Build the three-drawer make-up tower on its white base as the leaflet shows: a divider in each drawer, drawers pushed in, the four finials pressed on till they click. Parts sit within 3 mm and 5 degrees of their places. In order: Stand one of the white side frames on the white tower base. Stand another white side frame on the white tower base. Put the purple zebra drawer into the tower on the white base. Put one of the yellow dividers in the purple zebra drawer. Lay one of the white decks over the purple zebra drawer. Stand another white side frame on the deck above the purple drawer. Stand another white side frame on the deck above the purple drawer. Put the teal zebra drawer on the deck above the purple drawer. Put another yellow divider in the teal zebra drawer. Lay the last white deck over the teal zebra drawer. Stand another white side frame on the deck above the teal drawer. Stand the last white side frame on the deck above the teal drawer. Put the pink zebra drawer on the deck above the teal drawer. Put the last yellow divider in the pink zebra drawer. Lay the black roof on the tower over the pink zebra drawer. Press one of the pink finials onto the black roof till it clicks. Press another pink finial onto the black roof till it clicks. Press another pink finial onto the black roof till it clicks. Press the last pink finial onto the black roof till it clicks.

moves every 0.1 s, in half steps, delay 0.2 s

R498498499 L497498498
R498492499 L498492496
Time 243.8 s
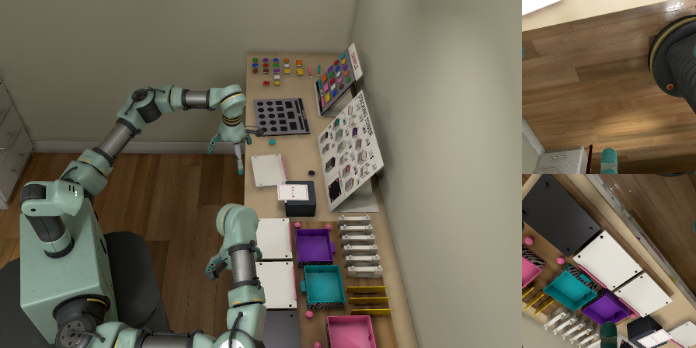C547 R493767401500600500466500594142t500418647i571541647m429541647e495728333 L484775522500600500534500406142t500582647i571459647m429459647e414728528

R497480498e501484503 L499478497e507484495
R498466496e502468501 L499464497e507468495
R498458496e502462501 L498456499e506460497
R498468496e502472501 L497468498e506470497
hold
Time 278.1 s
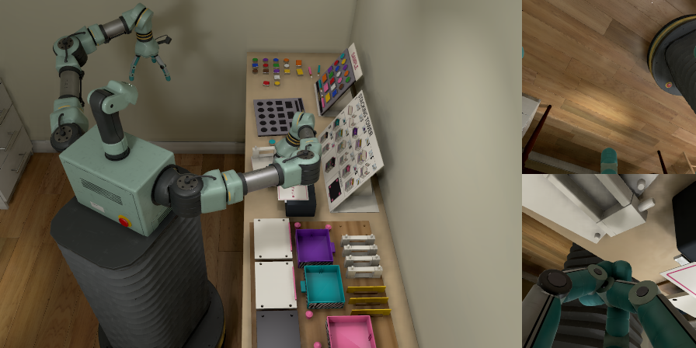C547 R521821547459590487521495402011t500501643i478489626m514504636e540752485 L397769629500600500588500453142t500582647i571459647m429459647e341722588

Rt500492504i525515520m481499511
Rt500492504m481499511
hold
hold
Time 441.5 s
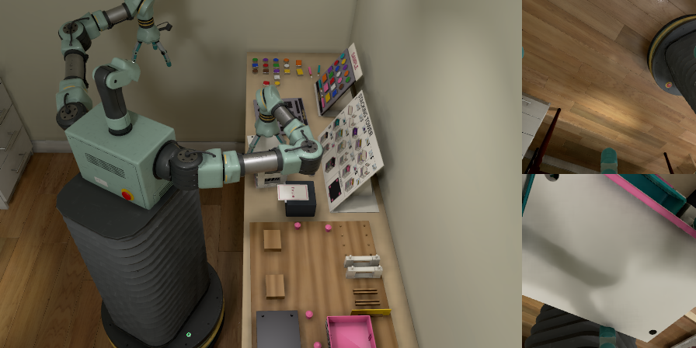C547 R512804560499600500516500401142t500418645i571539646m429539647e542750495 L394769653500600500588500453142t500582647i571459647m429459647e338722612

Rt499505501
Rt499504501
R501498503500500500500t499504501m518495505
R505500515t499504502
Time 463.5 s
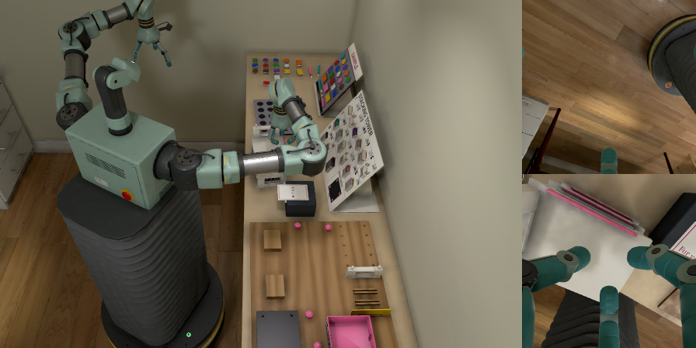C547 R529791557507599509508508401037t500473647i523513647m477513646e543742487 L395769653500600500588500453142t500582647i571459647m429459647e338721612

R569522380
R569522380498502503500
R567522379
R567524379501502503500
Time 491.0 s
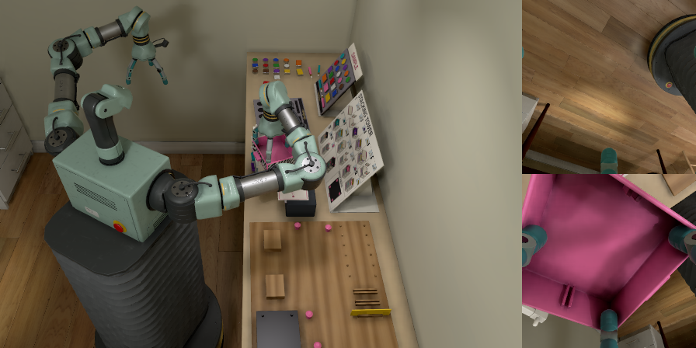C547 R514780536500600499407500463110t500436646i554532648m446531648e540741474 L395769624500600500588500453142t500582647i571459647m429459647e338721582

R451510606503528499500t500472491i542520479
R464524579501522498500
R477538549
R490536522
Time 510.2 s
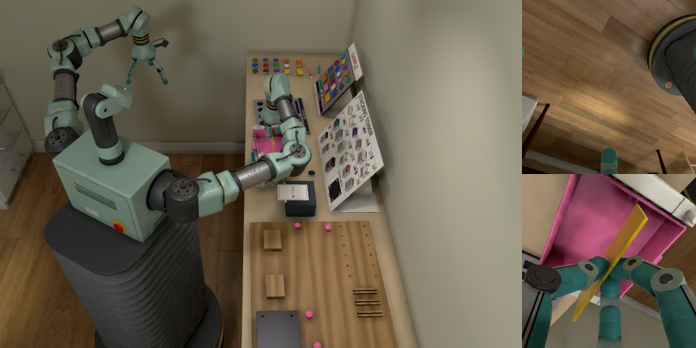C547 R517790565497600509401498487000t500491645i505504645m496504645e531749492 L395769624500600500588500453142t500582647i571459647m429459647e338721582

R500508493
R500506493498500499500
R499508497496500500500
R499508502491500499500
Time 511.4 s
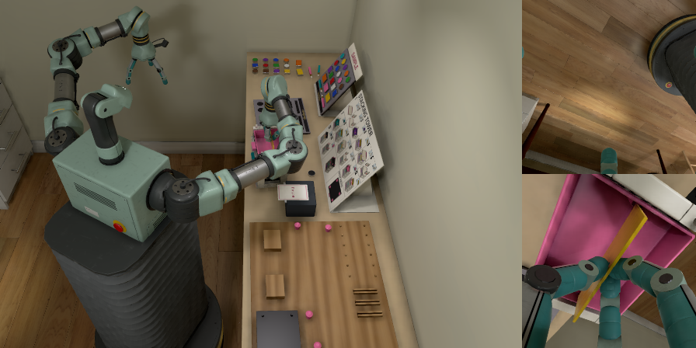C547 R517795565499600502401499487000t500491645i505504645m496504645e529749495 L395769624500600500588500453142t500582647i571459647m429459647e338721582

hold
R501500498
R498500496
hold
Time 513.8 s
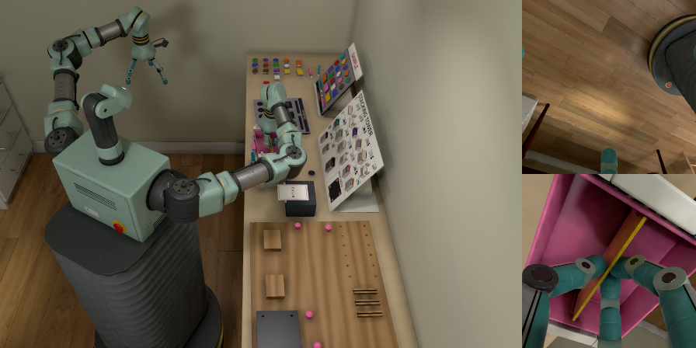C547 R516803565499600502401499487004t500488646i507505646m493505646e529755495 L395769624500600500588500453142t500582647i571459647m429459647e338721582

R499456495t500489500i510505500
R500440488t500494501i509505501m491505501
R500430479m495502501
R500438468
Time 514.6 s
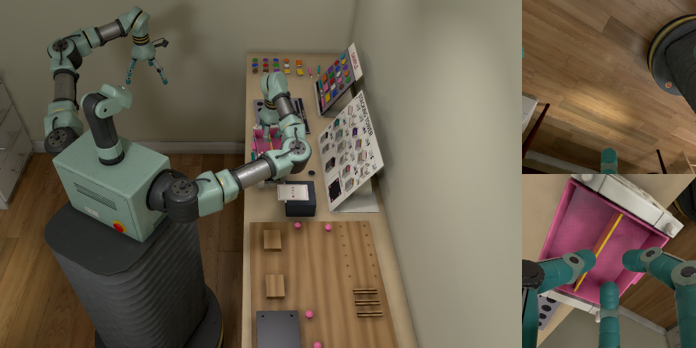C547 R516788560499600502401499487027t500478647i519511646m482511647e531746492 L395769624500600500588500453142t500582647i571459647m429459647e338721582

hold
R509498475500494500500t500496500i504502500m496502500
R521496447500484500500t500487500i511506500m489506500
R539496412500474500500t500479500i518510500m482510500
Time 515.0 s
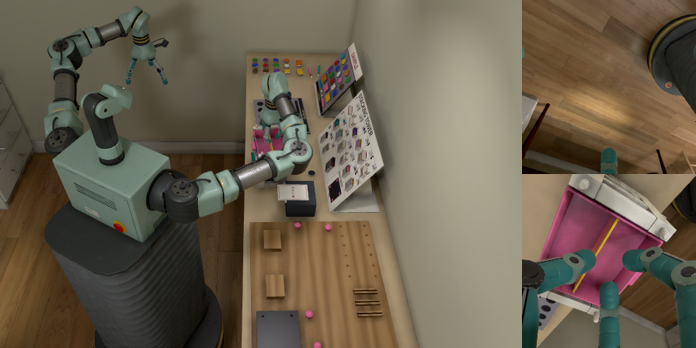C547 R517788559499600502401499487027t500478647i519511646m481511647e532745490 L395769624500600500588500453142t500582647i571459647m429459647e338721582

R547498389500466500500t500475500i522513500m478513500
R551502375498464499500t500474500i524514500m476514500
R548508371498464499500t500473500i525514500m475514500
R542514370498466499500t500475500i525514500m475514500
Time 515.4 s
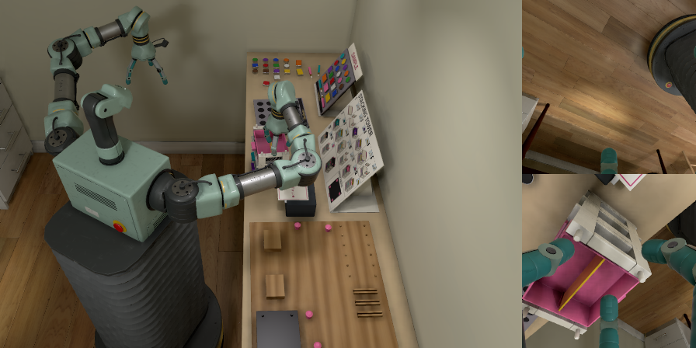C547 R523787544499600502404500471072t500455647i537522647m463522647e538745478 L395769624500600500588500453142t500582647i571459647m429459647e338721582

R534520368500466500500t500474498i525514498m475514498
R528524366498466499500t500475494i524514493m476514492
R522524365497464501500t500479492i518510491m482510491
R518524363497462501500i511506493
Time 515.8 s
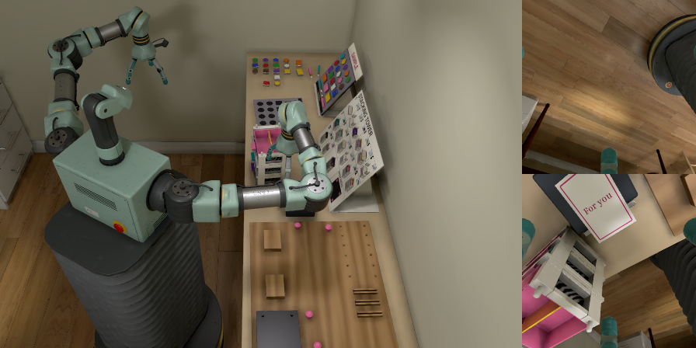C547 R531790521499600502413500451141t500422646i568539646m432539647e544745455 L395769624500600500588500453142t500582647i571459647m429459647e338721582

R517524365499464502500m495503496
R514526363500464500500t500497498
R511526364498466499500t500500499
R504524364498466499500
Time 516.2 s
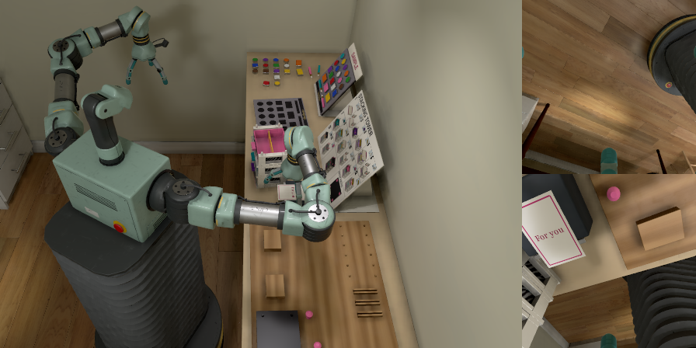C547 R535795497499600501426500433142t500405639i582547639m418547639e544746430 L395769623500600500588500453142t500582647i571459647m429459647e339721582

R500524364498466499500
R493524363500466500500
R491522363500468500500
R488522364500468500500
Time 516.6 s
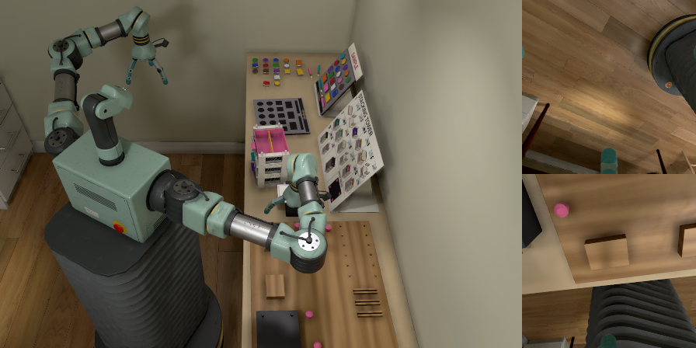C547 R536800473500600500442500419142t500406638i582547639m418547638e536744405 L395769623500600500588500453142t500582647i571459647m429459647e339721582

R485522365500468500500
R484522364500468500500
R481522365498470499500e394468407
R475522366498470499500e389474416
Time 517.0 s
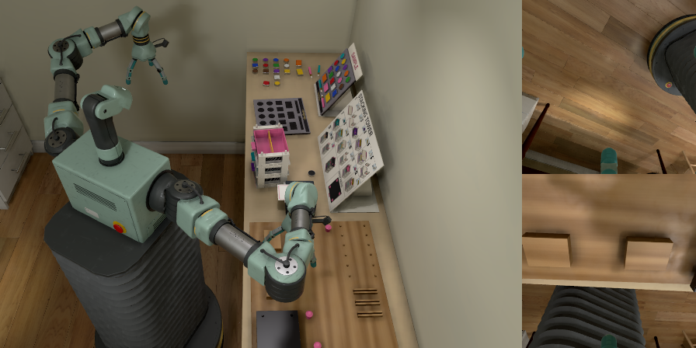C547 R534805449499600500459500409142t500406638i582547639m418547638e521738383 L395769623500600500588500453142t500582647i571459647m429459647e339721582

R471522366500470500500
R468524367500470500500
R466522366500472500500
R465522367499472497500e384474457
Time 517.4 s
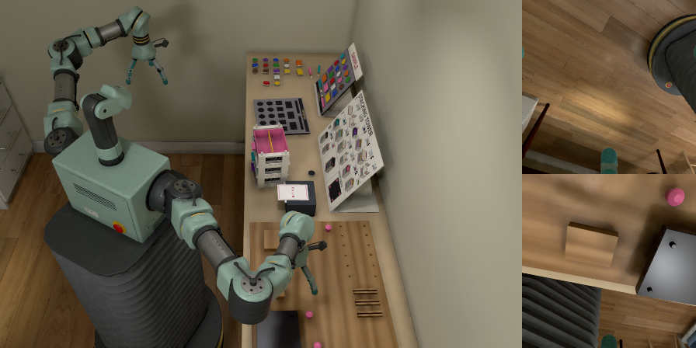C547 R531809425500600500477500403142t500406638i582547639m418547638e501733367 L395769623500600500588500453142t500582647i571459647m429459647e339721582

R464522369499472497500e392482468
R467530380498472499500e410490476
R472538396500476500500e431500484
R481548429500484500500
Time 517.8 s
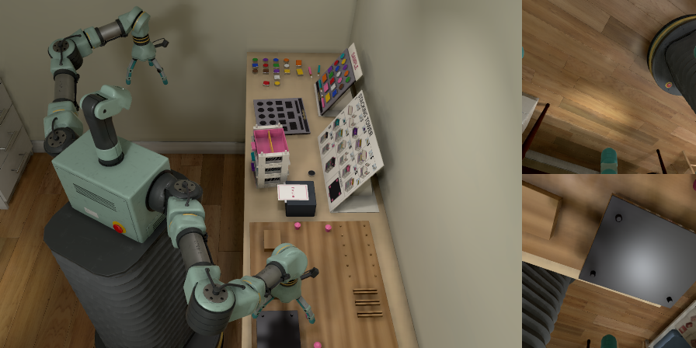C547 R525814402501600500494500400142t500406638i582547639m418547638e479727358 L395769623500600500588500453142t500582647i571459647m429459647e339721582

R489550459500492500500e491514495
R494538483e507508500
hold
hold
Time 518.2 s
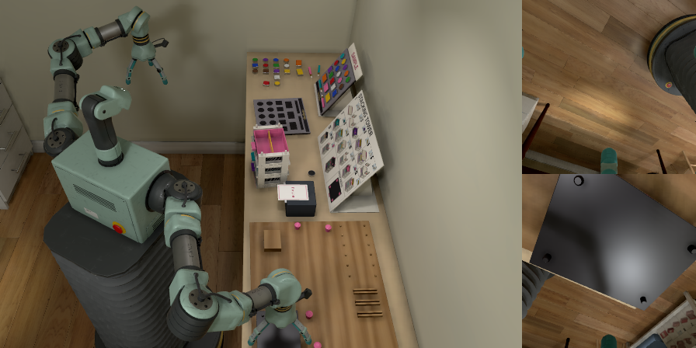C547 R522822390500600500503500400142t500406638i582547639m418547638e470729356 L395769623500600500588500453142t500582647i571459647m429459647e339721582

hold
R498496499
hold
hold
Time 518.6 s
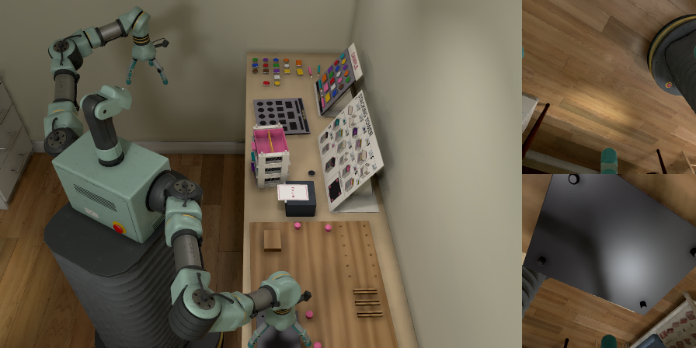C547 R522824390500600500503500400142t500406638i582547639m418547638e471729356 L395769624500600500588500452142t500582647i571459647m429459647e339721582

R500514500e514500503
R500530500500498500500e527498506
R500538500e533500507
R501534498e529500505
R499530497e525502505
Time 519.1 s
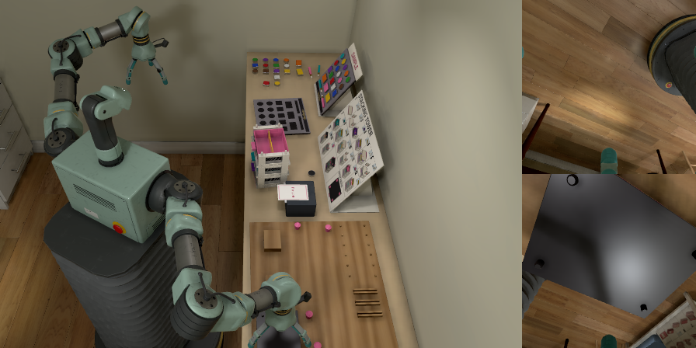C547 R522826390500600500503500400142t500406638i582547639m418547638e473729356 L395769623500600500588500453142t500582647i571459647m429459647e339721582

R499528497e522504506
R498526499e522504506
R498524499e522504506
R498514499e516500504
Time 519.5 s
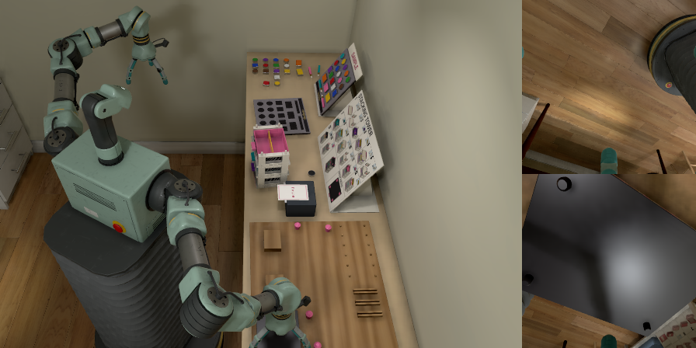C547 R522832390500600500504500400142t500406638i582547639m418547638e478729357 L395769623500600500588500452142t500582647i571459647m429459647e339721582

hold
hold
hold
hold
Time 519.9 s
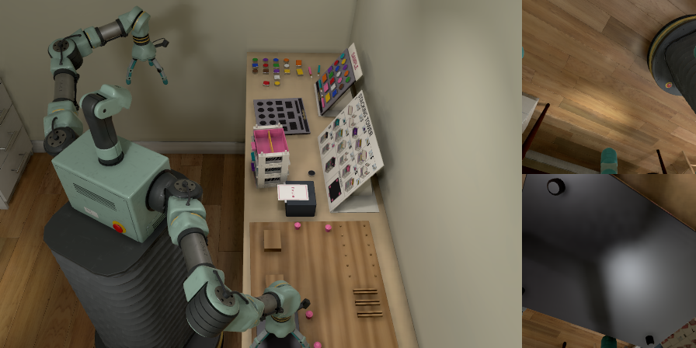C547 R522836390500600500504500400142t500406638i582547639m418547638e480729358 L395769623500600500588500452142t500582647i571459647m429459647e339721582

hold
hold
hold
R497498501
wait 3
Rt500503502i497499502m502499502
Rt500510507i490495507m509495507
Rt500510507m509495507
Rt500510506i491494506m510494506
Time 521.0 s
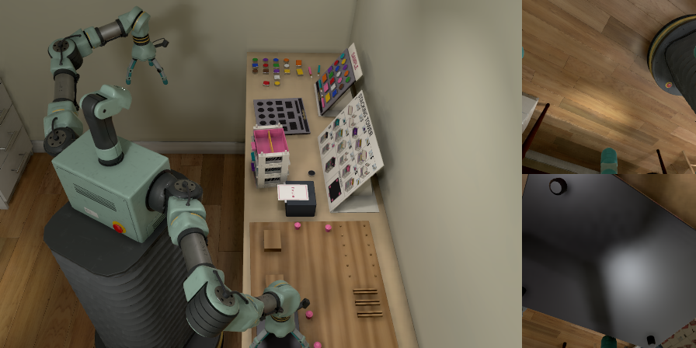C547 R522836390500600500504500400142t500406639i582547639m418547639e480729358 L395769623500600500588500453142t500582647i571459647m429459647e339721582

Rt500509502i490494503m511494503
Rt500508501i501501499m505497501
Rt500498499i497499502m503499502
Rt500500501i491495504m508496504
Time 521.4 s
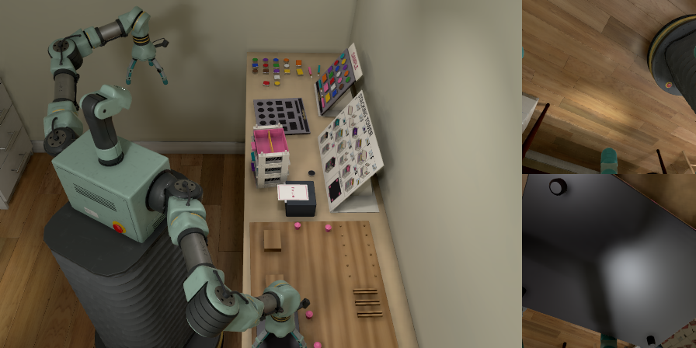C547 R522836390500600500504500400142t500417646i573542645m427541645e480729358 L395769623500600500588500453142t500582647i571459647m429459647e339721582

Rt500503502i482490507m513493506
R498488499t500506502i486492505m514492505
R498478499i487494505m513494505
R498464499i488496504
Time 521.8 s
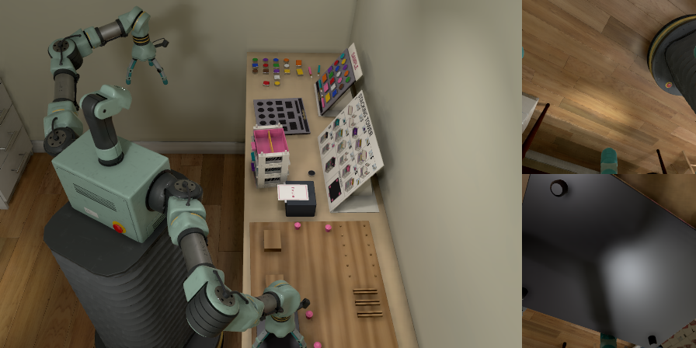C547 R522836390500600500504500400142t500417646i572540645m428540646e480729358 L395769623500600500588500453142t500582647i571459647m429459647e339721582

R498450499
R498430499i487496504m513496504
R497418501e473446507
R498420512e477452508
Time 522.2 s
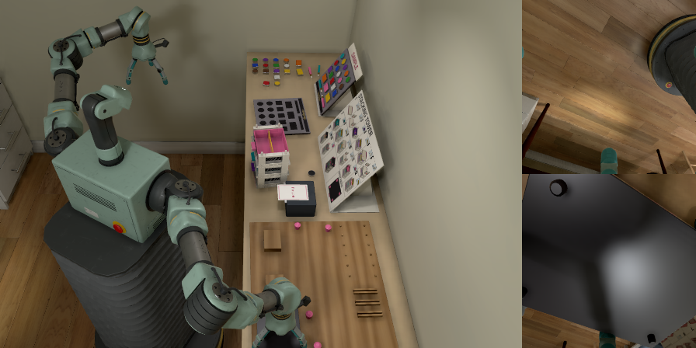C547 R522831390500600500504500400142t500418646i572540646m429539646e479725358 L395769623500600500588500453142t500582647i571459647m429459647e339721582

R497434526
R497454537
R496474539
R497490529
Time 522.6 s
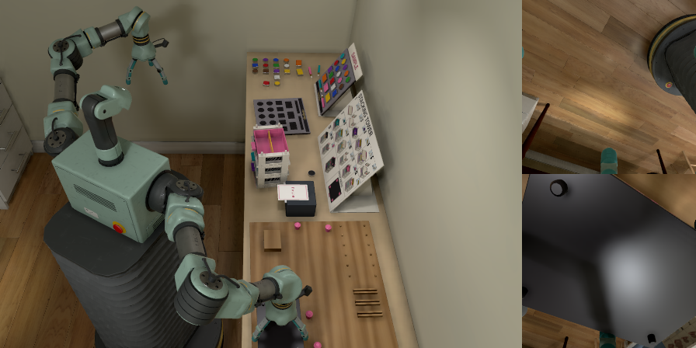C547 R522818392500600500504500400142t500418646i572540646m429539646e475717360 L395769623500600500588500453142t500582647i571459647m429459647e339721582

R499496513
hold
hold
B501501500
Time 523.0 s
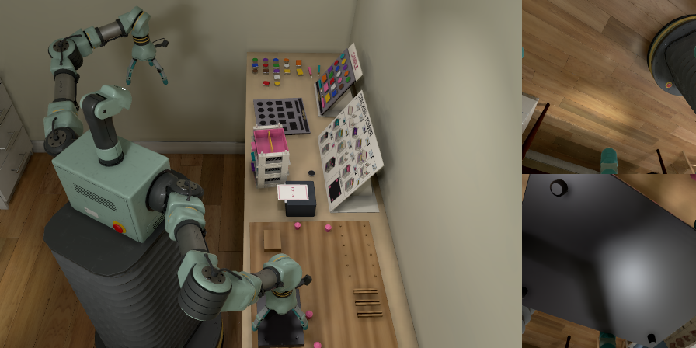C547 R522815397500600500504500400142t500418646i572540646m429539646e477715361 L395769624500600500588500452142t500582647i571459647m429459647e339721582

B508505500
B521513500
B533521500
B538524500
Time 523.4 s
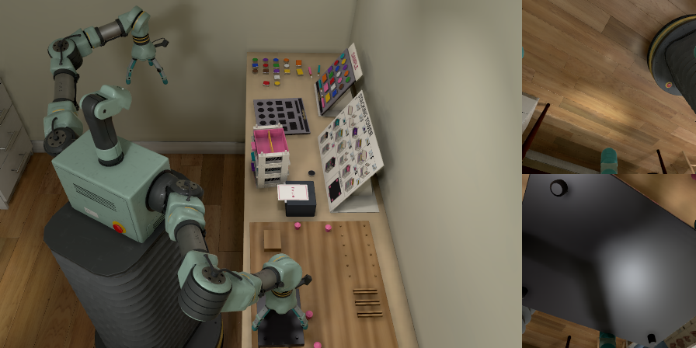C547 R522815398500600500504500400142t500418646i572540646m429539646e477715362 L395768624500600500588500453142t500582647i571459647m429459647e339721584

Ri487496504m514497504 B534521501
B523514501
hold
hold
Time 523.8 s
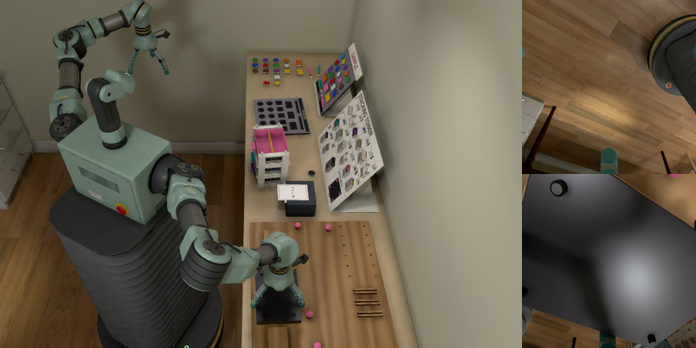C547 R520814417500600499504499400142t500418646i572540646m429539646e476715379 L393770643500600499588500453142t500582647i571459647m429459647e338721600

hold
Ri486496505m513496504
hold
Ri486497505
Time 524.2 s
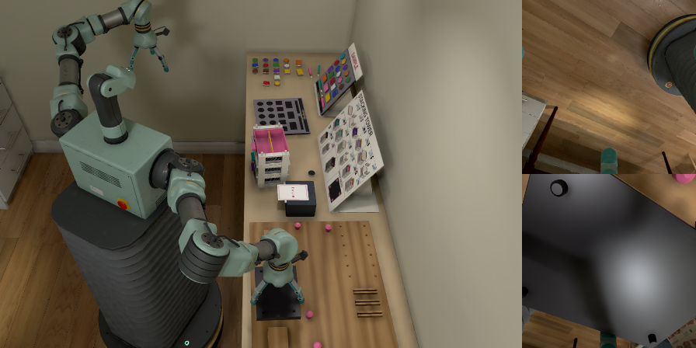C547 R520815416500600501504501400142t500419646i572540645m429540646e475715381 L393767642500600501588500452142t500582647i571459647m429459647e337720602

hold
hold
hold
hold
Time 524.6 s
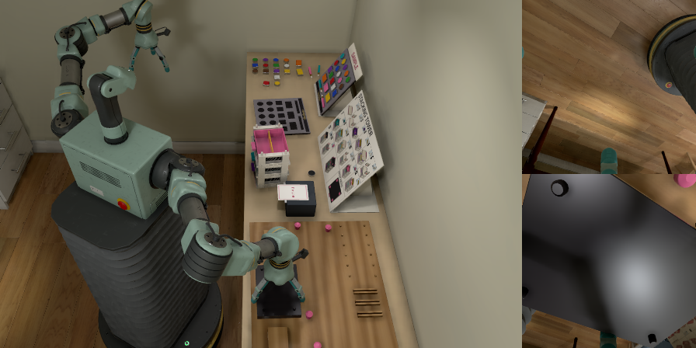C547 R521815419500600500504500400142t500419646i573541646m429540646e476715382 L394769645500600499588500453142t500582647i571459647m429459647e338721603

hold
R499496502m513497504
R501494510
R508488530
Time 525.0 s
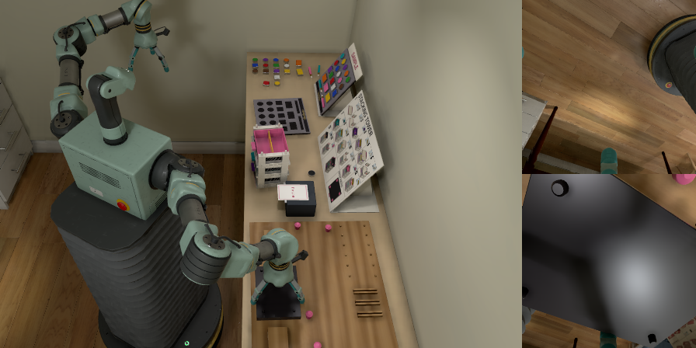C547 R521815418500600500504500400142t500419646i572541646m429540646e476715381 L393768644500600500588500453142t500582647i571459647m429459647e338721603

R517480558
R528474588500498500500i485496504
R534468609e590512533
R539466621e601518542 L498498499
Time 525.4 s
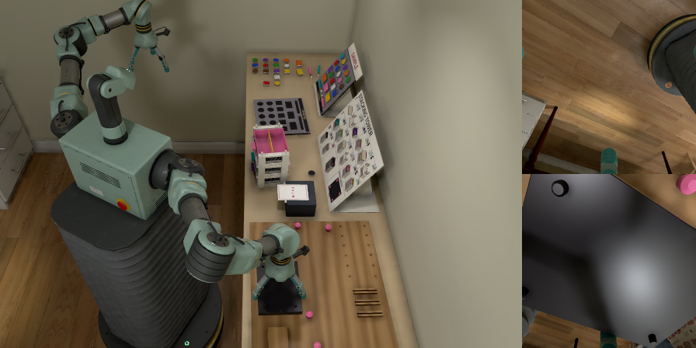C547 R522813423500600500504500400142t500419646i573541646m429540646e479715383 L393769644500600500588500453142t500582647i571459647m429459647e338721603

R539464626500498500500e606522549
R538464628e608524557
R533462627e607530566
R528462629501498498500e604536571
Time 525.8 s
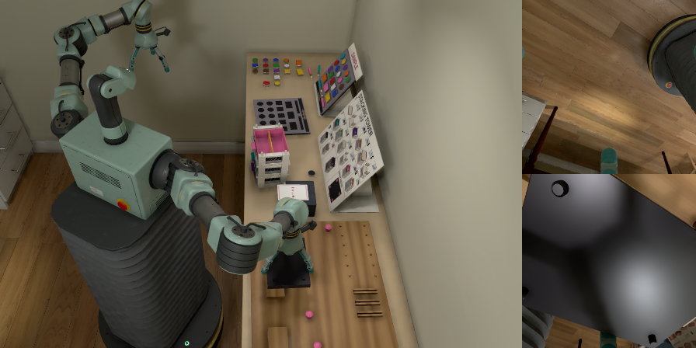C547 R529808443500600500505500400142t500419646i572541645m429540646e496717390 L394769644500600500588500453142t500582647i571459647m429459647e338721603

R520462629501496498500e602544579
R515460631e600554587
R511460630
R508460631500498500500
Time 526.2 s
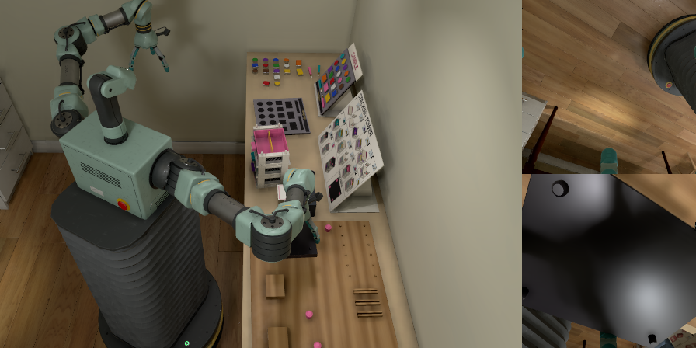C547 R535802466500600499507499400142t500419646i572541645m429540646e514723402 L394769644500600500588500453142t500582647i571459647m429459647e337721603

R503460631500496500500
R499460631
R490460630
R481460630502498501500e554588663
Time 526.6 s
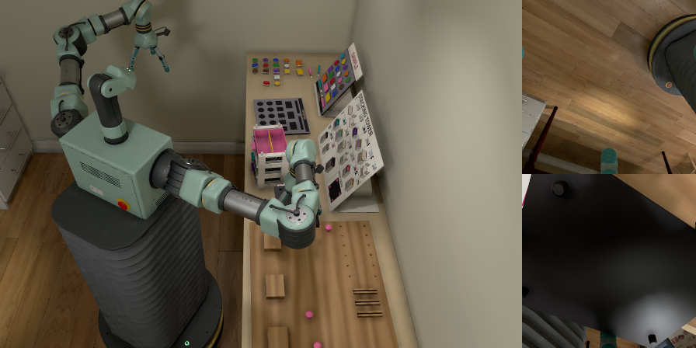C547 R537795489500600499509499400142t500419646i572541645m429540646e531736419 L394769644500600500588500453142t500582647i571459647m429459647e337721603

R474460630e540544664
R469462627e528502652
R461468625498498499500e518480646
R449478621498496499500e509474634
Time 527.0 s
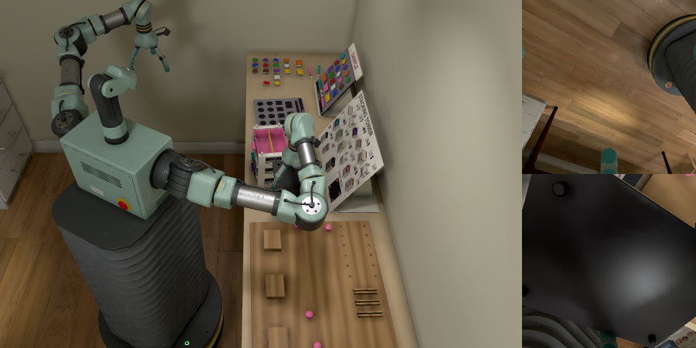C547 R535789513499600500510500401142t500419646i572541645m429540646e541752446 L394769644500600500588500453142t500582647i571459647m429459647e337721603

R440488618e499474635
R432492615501496498500e491474628
R428496613e483480626
R430496610e473490627
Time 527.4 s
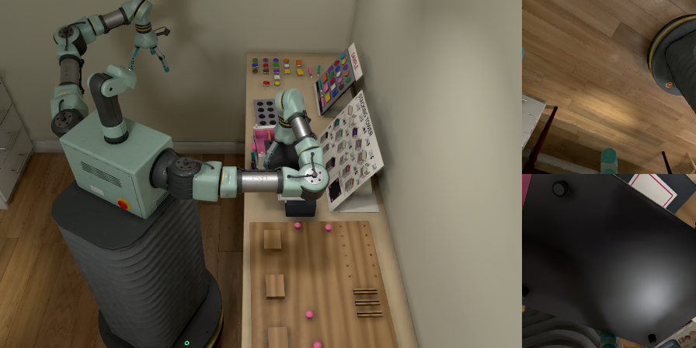C547 R527785535500600499512499401142t500419646i572541645m429540646e543748470 L393769644500600500588500453142t500582647i571459647m429459647e337720603

R435504597500498500500
R452516572m514497504
R469524542502498501500i485497505
R486518517
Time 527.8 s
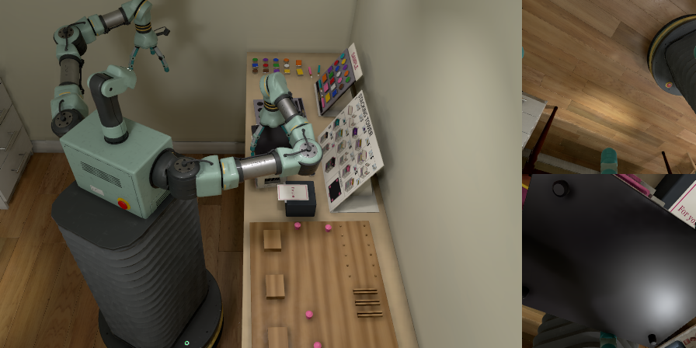C547 R515786555500600499513499401142t500419646i572541645m429540646e539745492 L393769644500600500588500453142t500582647i571459647m429459647e337721602

R495506504m513497504
Rt499503501
Rt499503501
Rt499503501m514498504
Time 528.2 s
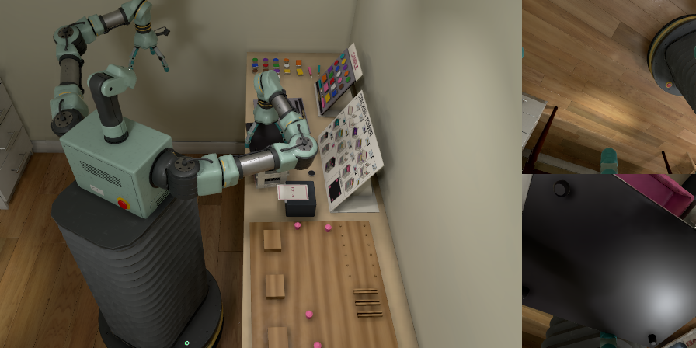C547 R511789561500600499514499401142t500419646i572541646m429540646e537748498 L393769644500600500588500453142t500582647i571459647m429459647e337721602

R502498504t499503501
R511500518t499503501
R517504531t499503501
R523506541t499503501
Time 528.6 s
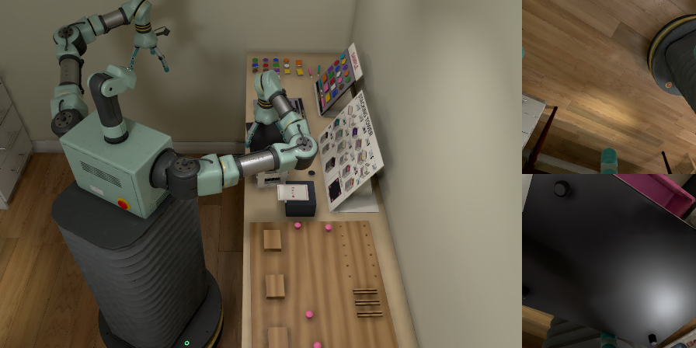C547 R511789561500600499514499401142t500419646i572541646m429541646e537748498 L393769644500600500588500453142t500582647i571459647m429459647e337721602

R522506538t499503501
R517508531t499503501
R511508518500498500500t499503501
R505510507t499503501
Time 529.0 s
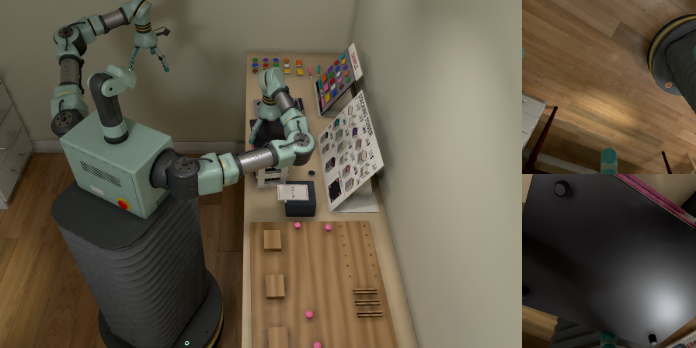C547 R515791568500600499514499401142t500419646i572541646m429541646e535748502 L393769644500600500588500453142t500582647i571459647m429459647e337721602

R500512500t499503501
R499512497t499503501
R499510497t499503501
R499506497t499503501
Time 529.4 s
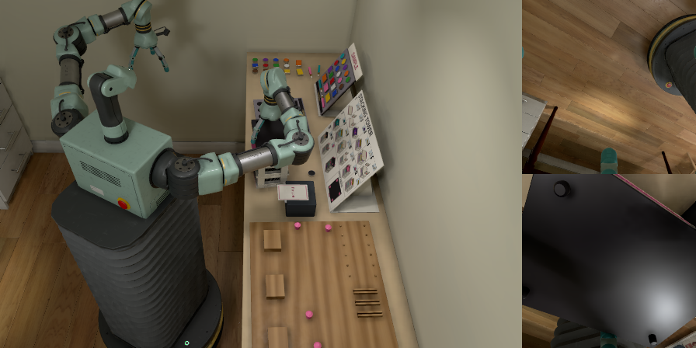C547 R516793570499600499515499401142t500419646i572541646m429541646e535748504 L393769644500600500588500453142t500582647i571459647m429459647e337721602

Rt499503501
Rt499503501
Rt499503501
Rt499503501
